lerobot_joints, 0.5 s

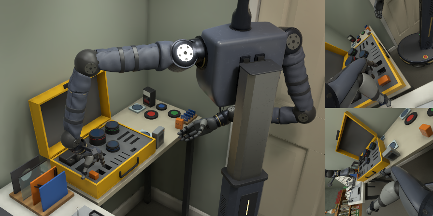R joints -19 20 -44 105 73 -38 26, 174 112 161, -51 86 -9, 78 42 -46, 96, tips 15 -12 123, 21 106 124, 4 106 125, -13 107 122, -28 104 102. L joints -36 97 -54 83 30 44 10, 133 555 112, -4 5 -100, -56 83 6, 72, tips 15 12 123, 15 -105 124, 6 -44 74, -10 -40 66, -21 -39 59. Torso joints 880. Base. Camera -1264 837 1290, 79 -32 -53, -36 -93 3
{"right_j1.pos": -18.7, "right_j2.pos": 19.6, "right_j3.pos": -44.0, "right_j4.pos": 104.8, "right_j5.pos": 72.5, "right_j6.pos": -38.0, "right_j7.pos": 26.3, "right_grip.pos": 100, "right_thumb_x.pos": 15.0, "right_thumb_y.pos": -12.0, "right_thumb_z.pos": 123.1, "right_index_x.pos": 21.1, "right_index_y.pos": 105.7, "right_index_z.pos": 124.2, "right_middle_x.pos": 4.0, "right_middle_y.pos": 106.2, "right_middle_z.pos": 125.3, "right_ring_x.pos": -12.5, "right_ring_y.pos": 106.7, "right_ring_z.pos": 121.6, "right_little_x.pos": -28.1, "right_little_y.pos": 104.4, "right_little_z.pos": 102.2, "left_j1.pos": -36.4, "left_j2.pos": 96.9, "left_j3.pos": -54.2, "left_j4.pos": 83.3, "left_j5.pos": 30.0, "left_j6.pos": 43.9, "left_j7.pos": 10.4, "left_grip.pos": 75, "left_thumb_x.pos": 14.6, "left_thumb_y.pos": 12.4, "left_thumb_z.pos": 122.7, "left_index_x.pos": 14.9, "left_index_y.pos": -105.3, "left_index_z.pos": 123.8, "left_middle_x.pos": 6.2, "left_middle_y.pos": -43.6, "left_middle_z.pos": 74.1, "left_ring_x.pos": -10.2, "left_ring_y.pos": -40.2, "left_ring_z.pos": 66.0, "left_little_x.pos": -21.2, "left_little_y.pos": -39.2, "left_little_z.pos": 59.4, "t1.pos": 880.5, "forward.pos": 0.0, "left.pos": 0.0, "turn_left.pos": 0.0}

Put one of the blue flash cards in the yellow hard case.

{"right_j1.pos": -18.6, "right_j2.pos": 19.7, "right_j3.pos": -44.2, "right_j4.pos": 105.1, "right_j5.pos": 72.3, "right_j6.pos": -37.9, "right_j7.pos": 26.8, "right_grip.pos": 100, "right_thumb_x.pos": 14.9, "right_thumb_y.pos": -11.9, "right_thumb_z.pos": 123.1, "right_index_x.pos": 21.1, "right_index_y.pos": 105.6, "right_index_z.pos": 124.3, "right_middle_x.pos": 3.9, "right_middle_y.pos": 106.2, "right_middle_z.pos": 125.3, "right_ring_x.pos": -12.6, "right_ring_y.pos": 106.7, "right_ring_z.pos": 121.6, "right_little_x.pos": -28.2, "right_little_y.pos": 104.3, "right_little_z.pos": 102.2, "left_j1.pos": -19.8, "left_j2.pos": 96.0, "left_j3.pos": -68.3, "left_j4.pos": 83.5, "left_j5.pos": 25.7, "left_j6.pos": 42.9, "left_j7.pos": 13.2, "left_grip.pos": 75, "left_thumb_x.pos": 14.7, "left_thumb_y.pos": 12.5, "left_thumb_z.pos": 122.7, "left_index_x.pos": 14.9, "left_index_y.pos": -105.7, "left_index_z.pos": 123.1, "left_middle_x.pos": 6.2, "left_middle_y.pos": -43.7, "left_middle_z.pos": 74.9, "left_ring_x.pos": -10.3, "left_ring_y.pos": -40.1, "left_ring_z.pos": 66.1, "left_little_x.pos": -21.4, "left_little_y.pos": -39.2, "left_little_z.pos": 58.7, "t1.pos": 879.2, "forward.pos": 0.1, "left.pos": 0.0, "turn_left.pos": 0.0}
